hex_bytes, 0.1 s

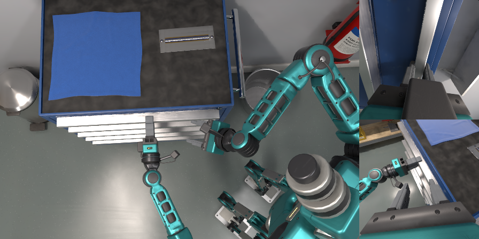R 50 1062 171, -63 73 27, 24 -16 96, 51. L -104 1187 235, -5 0 100, 0 -100 0, 24. Camera 1284, 0 98 20, 100 0 0

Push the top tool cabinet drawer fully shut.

8008008008008008007568008007FF800800800803
